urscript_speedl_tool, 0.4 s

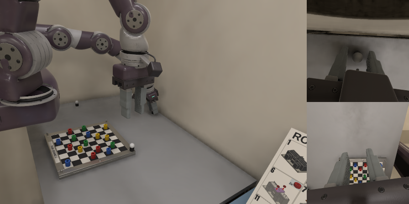R -37 241 509, 0 100 0, -72 0 -69, 34. L 35 509 1102, 27 95 14, 44 0 -90, 40. Base. Camera 533, 3 39 92, 100 -7 0

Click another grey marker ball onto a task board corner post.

speedl(in_tool([0.000, 0.000, 0.000, 0.00, 0.00, 0.00]), a=5) # right
rq_move(163) # right
speedl(in_tool([-0.003, 0.000, 0.009, 0.00, 0.00, 0.00]), a=5) # left
rq_move(147) # left
set_base([0.000, 0.000, 0.000])
